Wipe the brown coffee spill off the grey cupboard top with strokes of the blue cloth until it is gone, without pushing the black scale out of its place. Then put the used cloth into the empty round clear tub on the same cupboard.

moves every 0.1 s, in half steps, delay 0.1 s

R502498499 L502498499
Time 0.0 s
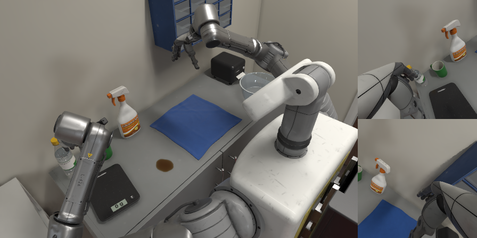C542 R494643491500600500430500572104t509490633i525612635m507613635r489613631e583643488 L403667394500600498570499428104t509510633i525388635m507387635r489387631e413670306

R504518498t501504501i500497501m500496500r500496500e513500500
R508548498t501505501i500495501m500495500r500495500e540498501
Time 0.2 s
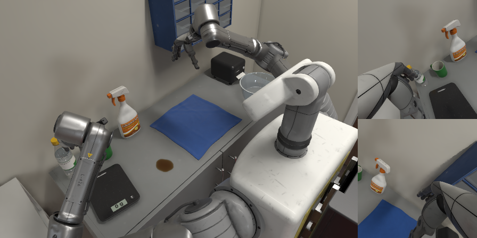C542 R494644491500600500430500572104t509491633i525612635m507612635r489612631e585643489 L403667394500600498570499428104t509510633i525388635m507387635r489387631e413669306

R511574499t501506500i500496500m500495500r500495500e553498499
R512586501t501504500i500497500m500495500r500495500e549520497
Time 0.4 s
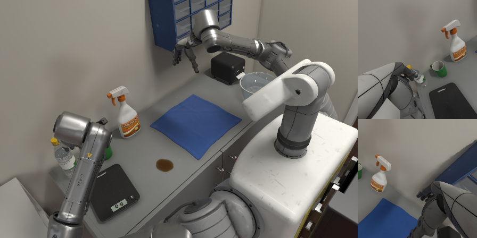C542 R495652491500600500430500572096t510495634i525607636m507608635r489608631e590643489 L403667394500600498570499428104t509510633i525388635m507387635r489387631e413670306

R510586502t501503500i500497500m500495500r500496500e535534495
R508578498t500503500i500498500m500499500r500497500e528544494
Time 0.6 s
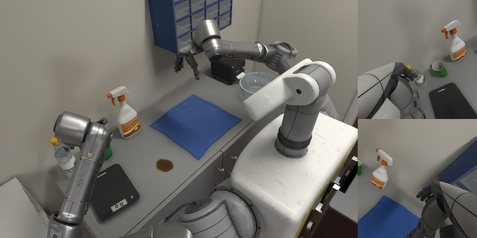C542 R496661492500600500430500572092t510498634i525606636m506605635r489605631e594646488 L403667394500600498570499428104t509510633i525388635m507387635r489387631e413670306

R505554497t500513501i500493501m500497500
R505524496t500501500i500499500m500499500
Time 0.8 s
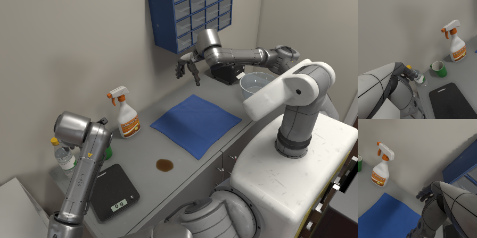C542 R496667492500600500430500572086t511501634i525604636m506604635r489604631e597650487 L403667395500600498570499428104t509510633i525388635m507387635r489387631e413669306

R503504496t500504500i500499500m500497500
Rt499494499i500502499m500501500
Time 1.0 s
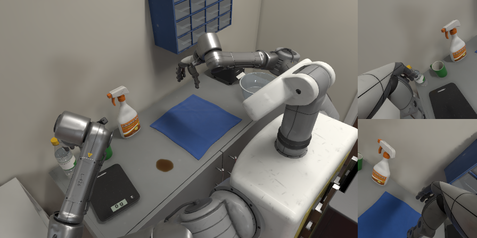C542 R496668492500600500430500572083t511503634i525603636m506603635r489604631e597650487 L403667395500600498570499428104t509510633i525388635m507387635r489387631e413669306

hold
Rm500501500
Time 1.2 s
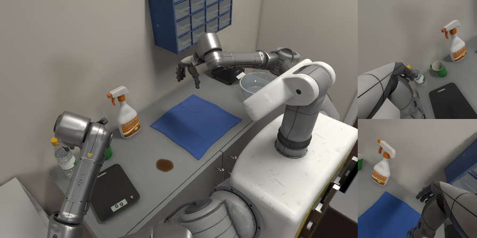C542 R496668492500600500430500572086t510501634i525603636m506603635r489604631e597650487 L403667394500600498570499428104t509510633i525388635m507387635r489387631e413669306

hold
R504496498
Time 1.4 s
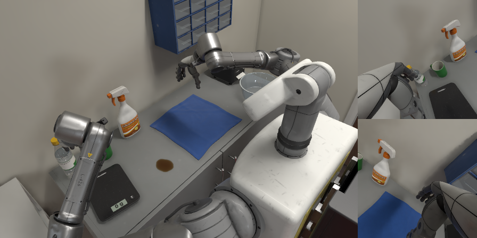C542 R496668492500600500430500572088t510499634i525603635m506604635r489604631e597650487 L403667395500600498570499428104t509510633i525388635m507387635r489387631e413669306

hold
hold
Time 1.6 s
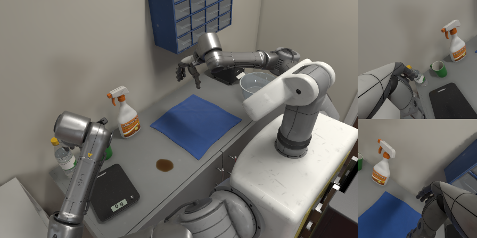C542 R497668492500600500430500572088t510499634i525603635m506604635r489604631e597650487 L403667394500600498570499428104t509510633i525388635m507387635r489387631e413669306

hold
R500500500
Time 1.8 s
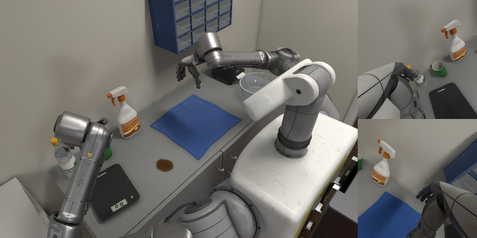C542 R497668492500600500430500572088t510499634i525603635m506604635r489604631e597650487 L403667394500600498570499428104t509510633i525388635m507387635r489387631e413669306

R499520503500502500500
R496566506501504502500e511522495
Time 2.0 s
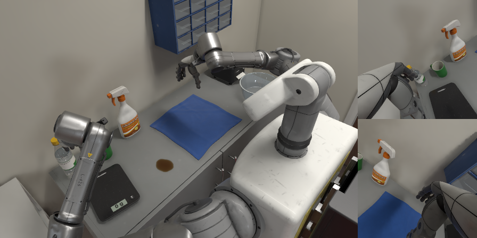C542 R496669492500600500431500572088t510499634i525603635m506604635r489604631e597651487 L403667394500600498570499428104t509510633i525388635m507387635r489387631e413669306

R496624511501506502500e527532492
R506666508e536540487
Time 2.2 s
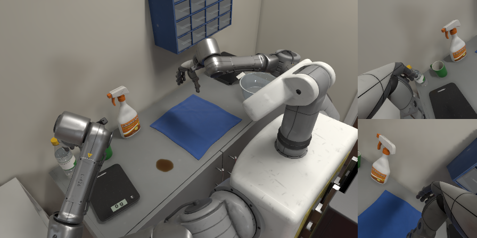C542 R496681493500600500432500573088t510499634i525604635m506604635r489604631e599654486 L403667394500600498570499428104t509510633i525388635m507387635r489387631e413669306

R518678496e537544485
R526658485500498500500e533540485
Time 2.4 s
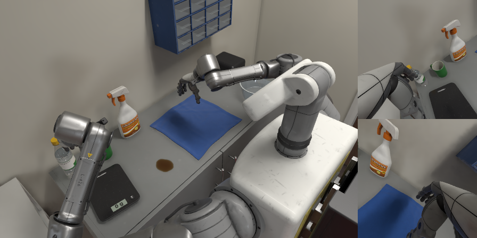C542 R497700493500600500433500574088t510499634i525604635m506604635r489604631e603658485 L403667395500600498570499428104t509510633i525388635m507387635r489387631e413669306

R525606482e524526489
R515548489
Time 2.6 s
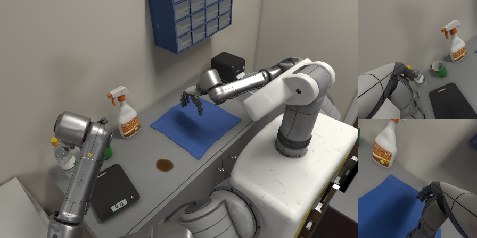C542 R499712492500600500432501573088t510499634i525604635m506603635r489604631e606661484 L403667395500600498570499428104t509510633i525388635m507387635r489387631e413669306

R505512496
hold
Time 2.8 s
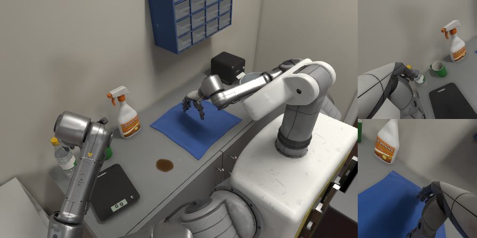C542 R500714491500600500432500573088t510499634i525604635m506603635r489604631e607661483 L403666394500600498570499428104t509510633i525388635m507387635r489387631e413669306

hold
R501500497
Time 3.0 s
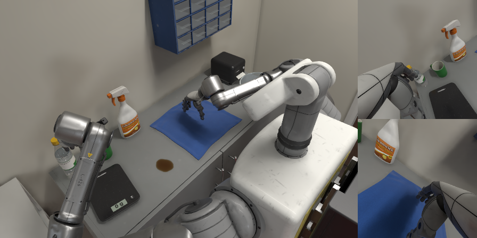C542 R500714491500600500432500573088t510499634i525604635m506603635r489604631e607661483 L403667395500600498570499428104t509510633i525388635m507387635r489387631e413669306

R501516497
R501536497
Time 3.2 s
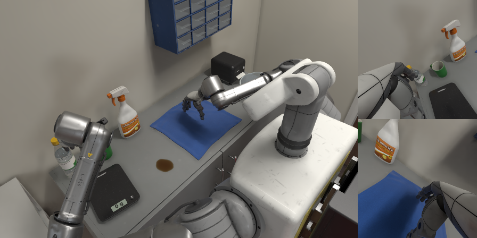C542 R500715491500600500432500573088t510499634i525604635m506603635r489604631e607662483 L403667394500600498570499428104t509510633i525388635m507387635r489387631e413669306

R501548497
R499546498
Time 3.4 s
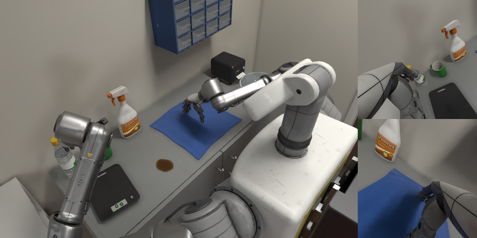C542 R500720491500600500432500573088t510499634i525604635m506603635r489604631e607665482 L403667394500600498570499428104t509510633i525388635m507387635r489387631e413669306

R501538497
R502530499
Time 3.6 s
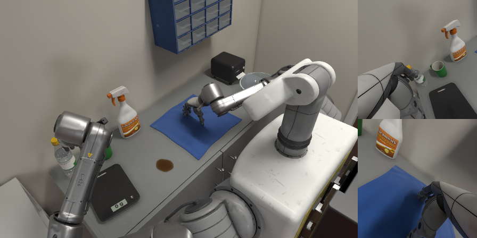C542 R500725491500600500432500573088t510499634i525604635m506603635r489604631e606668481 L403667395500600498570499428104t509510633i525388635m507387635r489387631e413669306

R501522497
R501518497
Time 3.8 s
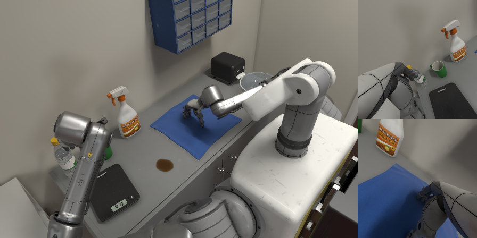C542 R499726491499600500432499573088t510499634i525603635m506603635r489604631e607669481 L403666394500600498570499428104t509510633i525388635m507387635r489387631e413669306

R502514499
R504510498
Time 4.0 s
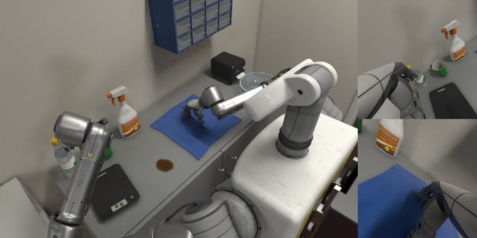C542 R499726491499600501432499573088t510498634i525603635m506603635r489604631e606670481 L403666394500600499570499428104t509510633i525388635m507387635r489387631e413669306

hold
hold
